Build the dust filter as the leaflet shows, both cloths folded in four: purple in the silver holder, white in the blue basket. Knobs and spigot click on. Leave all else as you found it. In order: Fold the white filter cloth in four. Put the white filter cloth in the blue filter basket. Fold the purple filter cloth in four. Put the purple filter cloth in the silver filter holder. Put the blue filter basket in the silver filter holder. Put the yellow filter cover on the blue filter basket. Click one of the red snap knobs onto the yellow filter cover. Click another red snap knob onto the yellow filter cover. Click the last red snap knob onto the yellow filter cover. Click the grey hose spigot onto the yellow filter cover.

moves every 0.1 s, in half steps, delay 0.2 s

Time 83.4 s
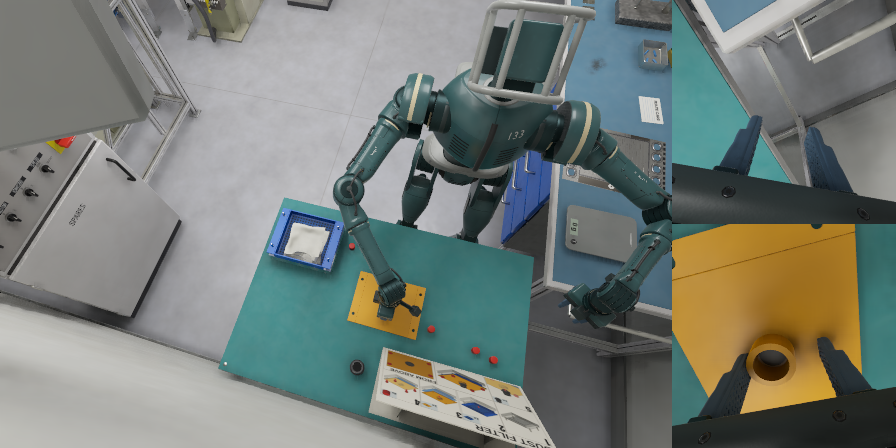C565 R525806322499600501470500405066e498728388 L656783309499600500554501416044e709731363

R499500498500500500460
R499500498500500500460
R500500500500500500490
R500484500500500500490
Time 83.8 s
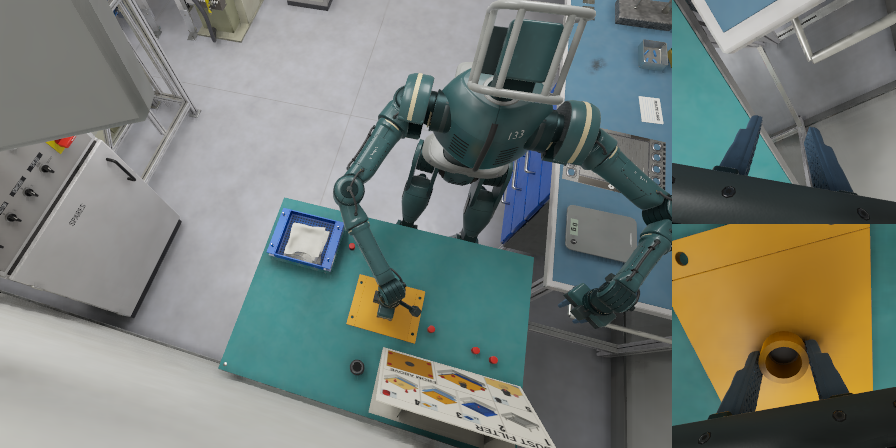C565 R525806322499600501470500405044e498728388 L656783309499600500554501416044e709731363

R500458500500500500490
R499422498
R496392501
R478390518
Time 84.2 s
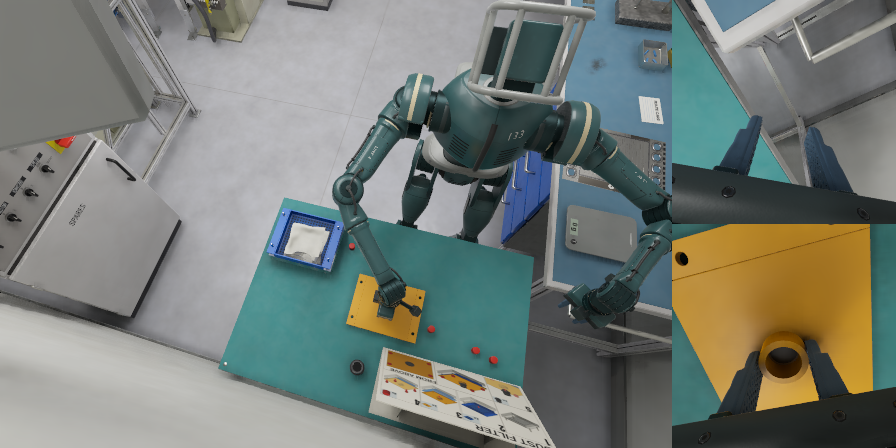C565 R525802322499600501470500405043e497726388 L656783309499600500554501416044e709731363

R453406541
R426438565
R411468578
R407490585
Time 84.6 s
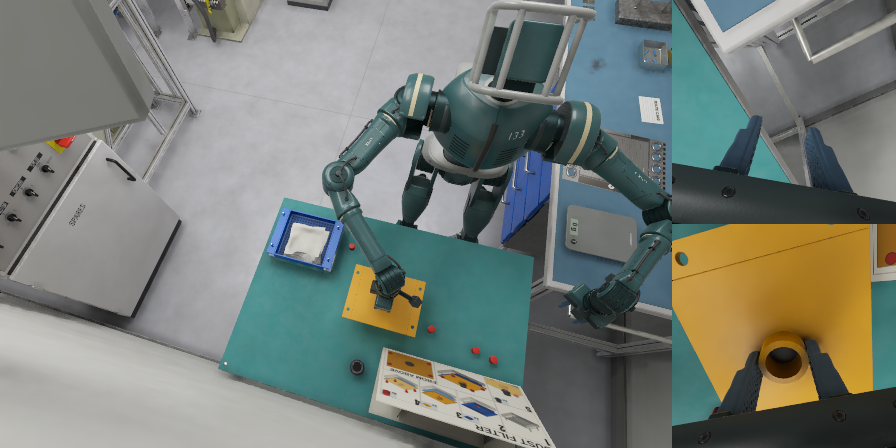C565 R520782326499600500470500405043e489716393 L656783309499600500554501416044e709731363

R407498587
R407498585
R405498585e456490599
R404496583
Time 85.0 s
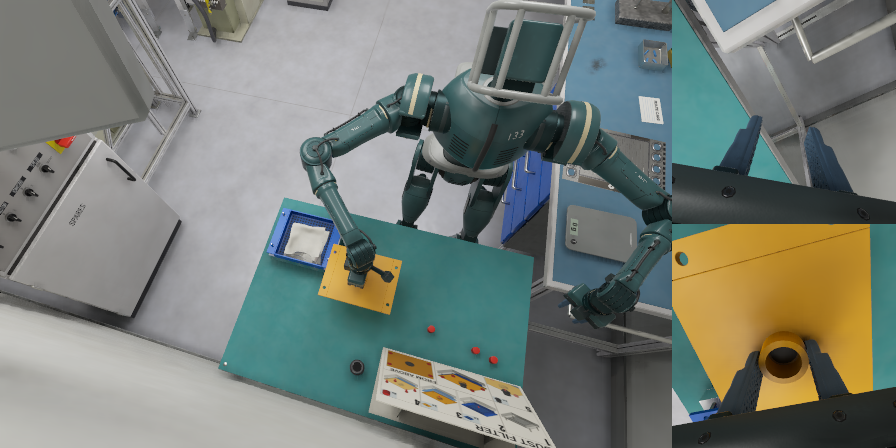C565 R502778343499600500470500405043e475713412 L656783309499600500554501416044e709731363

R406496583
R406496581
R404496583
R410496580
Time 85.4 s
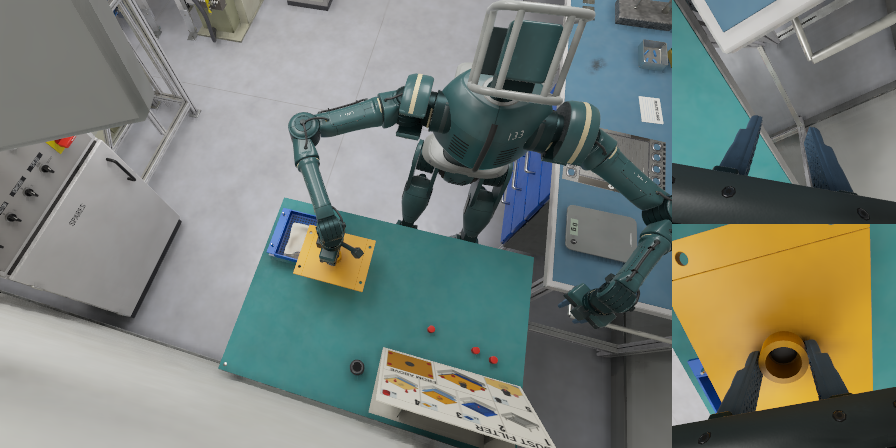C565 R482777360499600500470500405043e468712433 L656783309499600500554501416044e709731363

R418500574
R440514555
R468534529
R488536509
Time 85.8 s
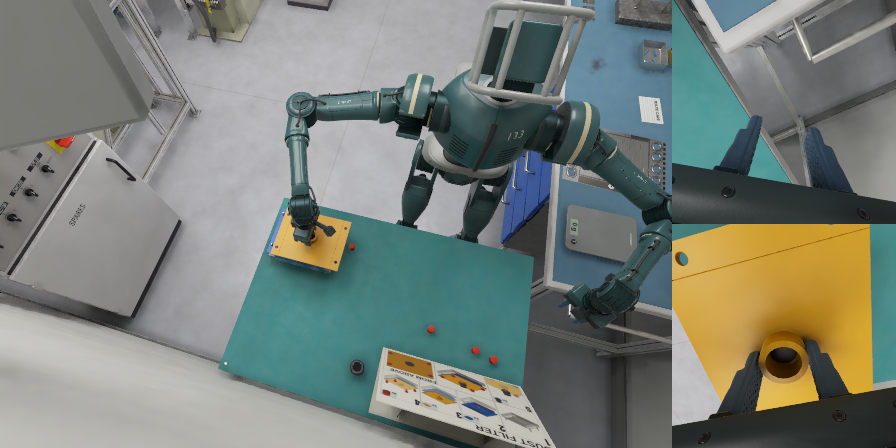C565 R464777377499600500470500405043e466713451 L656783309499600500554501416044e709731363

hold
R500502500
hold
R502498499
